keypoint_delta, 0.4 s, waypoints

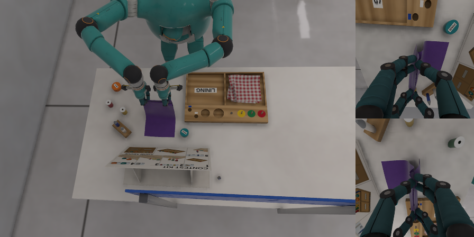R -256 1066 512, 0 100 0, 5 0 100, 0, tips 0 -6 147, 12 7 147, -12 7 147. L -151 1064 506, 0 100 0, -5 0 -100, 0, tips 0 9 146, 12 -5 147, -12 -5 147. Base. Camera 1216, -9 93 36, 100 9 0

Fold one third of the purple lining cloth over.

R501515515499500500499500500t500511495i500492496m500493497 L502516515502500498502500498t500491496i500507497m500507497 B500500500
